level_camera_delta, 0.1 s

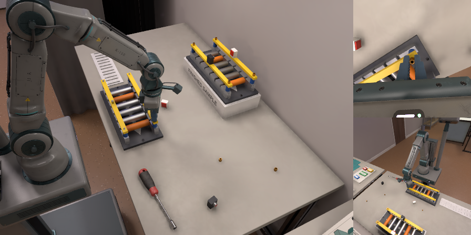R -77 744 723, 0 100 0, -4 0 -100, 9. Base. Camera 843, 0 72 69, 100 -1 0

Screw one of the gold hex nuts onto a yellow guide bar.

R500502500500561500491 B500500500
